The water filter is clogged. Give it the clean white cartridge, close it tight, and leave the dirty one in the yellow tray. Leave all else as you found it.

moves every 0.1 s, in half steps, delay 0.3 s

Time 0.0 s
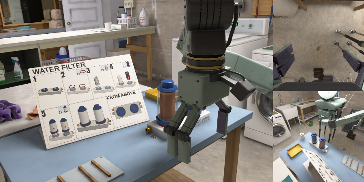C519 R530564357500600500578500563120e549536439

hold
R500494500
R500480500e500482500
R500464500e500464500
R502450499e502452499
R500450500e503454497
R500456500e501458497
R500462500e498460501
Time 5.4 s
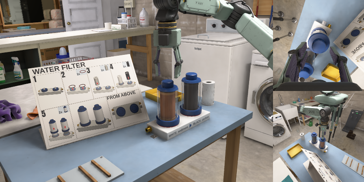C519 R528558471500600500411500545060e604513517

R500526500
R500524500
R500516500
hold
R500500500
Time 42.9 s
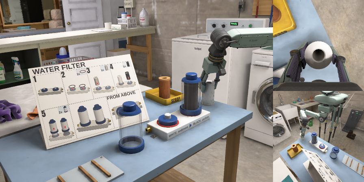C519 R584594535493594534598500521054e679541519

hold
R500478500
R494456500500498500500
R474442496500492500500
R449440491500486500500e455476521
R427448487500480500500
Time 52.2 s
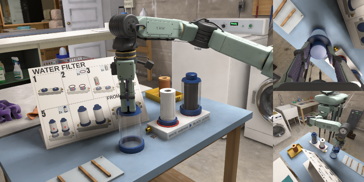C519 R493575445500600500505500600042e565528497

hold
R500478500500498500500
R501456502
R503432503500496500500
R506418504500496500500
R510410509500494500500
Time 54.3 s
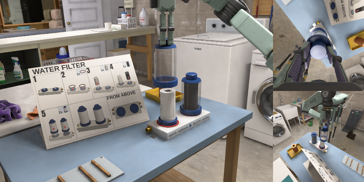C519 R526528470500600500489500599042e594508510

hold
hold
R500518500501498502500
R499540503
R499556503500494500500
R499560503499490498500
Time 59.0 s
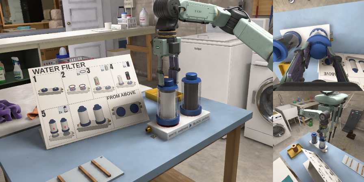C519 R528564471500600500410500456042e602519520

R500504504500610500500
R502504504500572500500
R502504504502530499500
hold
hold
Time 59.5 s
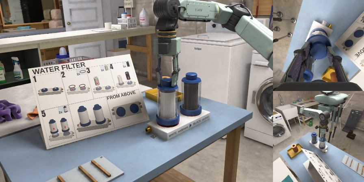C519 R527564471500600500414500550042e604516519

R500500500500500500500
hold
hold
hold
R500498500
hold
hold
hold
R500498500500500500515
R500500500500500500513
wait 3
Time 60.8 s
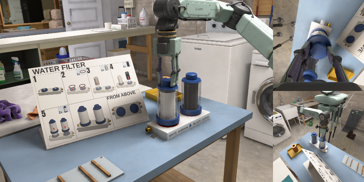C519 R527564471500600500416500555043e605514518

R500502500502476499500
R501502502502438499500
R501504502500408500500
R502502504500394500500e482550518
R501502502500388500500
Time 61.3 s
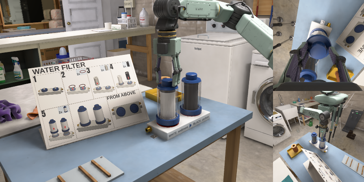C519 R527564471500600500413500550055e604514518

R500500500500386500500
R500500500500386500500e487528505
R500500500500386500500e494514502
R500500500500386500500e500502500
R500500500500384500500e500500500
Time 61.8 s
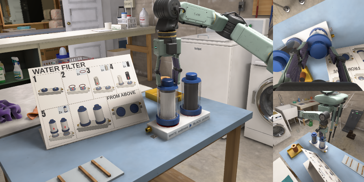C519 R528565471500600500408500462055e600526522

R500500500500386500500e500498500
R500500500500384500500e500500500
R500500500500384500500e500498500
R500500500500386500500e500500500
R500500500500388500500e500500500
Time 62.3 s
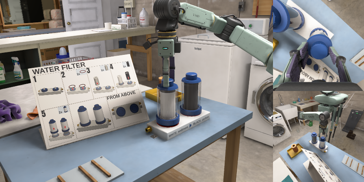C519 R528565471500600499494500400055e599527522

R500500500500386500500e500502500
R500498500500386500500e500498500
R500500500500388500500e500500500
R500500500500388500500e500500500
R500500500500386500500e500502500
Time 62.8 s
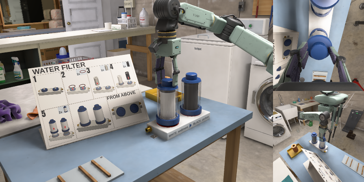C519 R529564472500600500583500444055e599527522

R500498500500386500500e503498501
R500500500500386500500e500500500
R500500500500384500500e500500500
R500502500500386500500e498504501
R500500500500388500500e500498500
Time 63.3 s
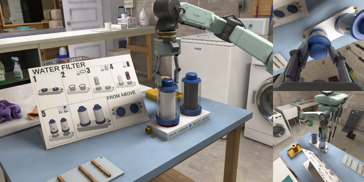C519 R528564472500600500591500540055e599527522

R500500500500388500500e500500500
R500500500500384500500
R500500500500384500500e496508502
R500500500500414500500e502494499
R502500499500460500500
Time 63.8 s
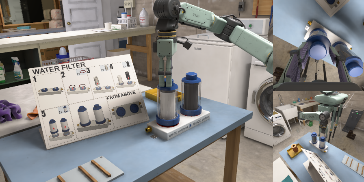C519 R528564472500600500514500599055e598529523

R502500499500488500500
R500500500500498500480
R500500500
hold
hold
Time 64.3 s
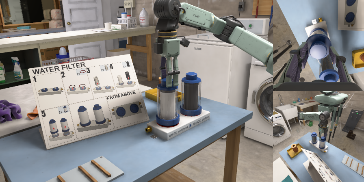C519 R528564472500600500464500593055e598529523

hold
hold
hold
R498500501500518500500
R500500500500544500500
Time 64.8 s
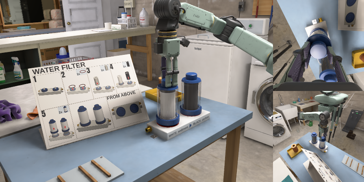C519 R528564472500600500464500593043e598529523

R498502501500574500500
R498502501500600500500
R498502501500612500500e522452486
R498502501500616500500e517464489
R499502503500618500500e508480492
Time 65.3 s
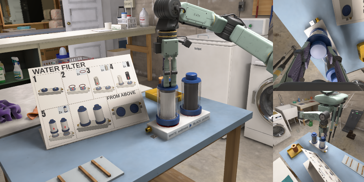C519 R528564472500600500501500600042e601524522

R499502503500620500500e498502501
R499502503500618500500e497500499
R499502503500618500500e496504500
R499502503500618500500e496504500
R499502503500618500500e498502501
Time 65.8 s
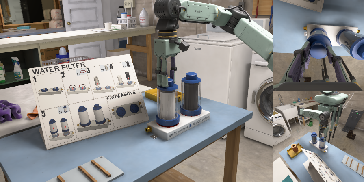C519 R528564471500600500581500559042e603519520

R499502503500616500500e502498499
R501502502500618500500e504494498
R502502504500618500500e498504501
R502502504500618500500e501502502
R502502504500618500500e498504501
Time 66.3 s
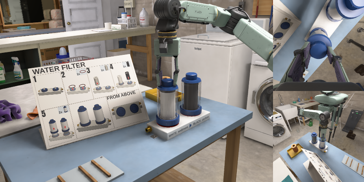C519 R528565471500600500587500451042e603519520

R502502504500620500500e499506503
R503502503499618498500e501502502
R503502501500616500500e504496500
R503502501500618500500e504494498
R503502501497616499500e501506502
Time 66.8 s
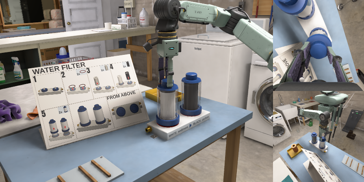C519 R528565471500600500511500401042e602520521

R503500501497618499500e501504502
R503500501498618501500e499506503
R502500499500614500500e499506503
R502500499500614500500e503500501
R502500499500618500500
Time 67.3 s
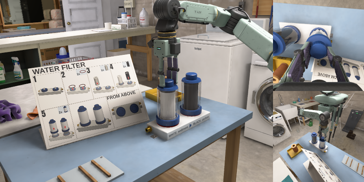C519 R528565471500600500420500441042e602519520

R500500500500618500500e507486497
R500500500500586500500e501502502
R500500500500546500500
hold
hold
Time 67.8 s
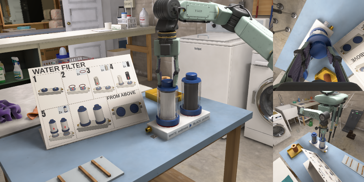C519 R528565471500600500407500538042e603517520

R500500500500500500514
R500500500500500500512
hold
hold
hold
